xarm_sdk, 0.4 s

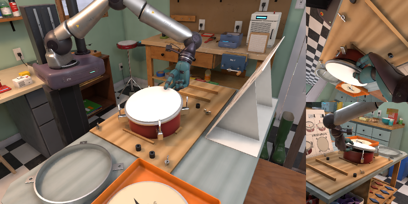R 547 202 115, 17 -97 -18, -3 18 -98, 1, tips 14 39 124, 24 55 125, 6 54 125, -10 43 56, -22 42 51. Base. Camera 1039 -317 469, -64 58 -50, 69 72 -5
arm.set_servo_cartesian([547.3, 201.8, 115.4, -100.5, -0.2, -170.3])
arm.set_gripper_position(8)
arm.move_thumb(14.2, 38.7, 124.1)
arm.move_index(24.2, 55.4, 124.9)
arm.move_middle(6.0, 53.9, 125.4)
arm.move_ring(-9.7, 42.7, 55.9)
arm.move_little(-21.9, 41.6, 50.9)
base.move(0.0, 0.0, 0.0)

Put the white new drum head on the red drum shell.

arm.set_servo_cartesian([546.2, 203.9, 118.0, -119.9, 0.2, -170.3])
arm.set_gripper_position(157)
arm.move_thumb(14.4, 26.2, 124.1)
arm.move_index(24.7, 67.8, 124.2)
arm.move_middle(5.6, 67.1, 125.2)
arm.move_ring(-9.7, 42.7, 57.9)
arm.move_little(-21.9, 41.1, 53.4)
base.move(0.1, 0.0, 0.0)
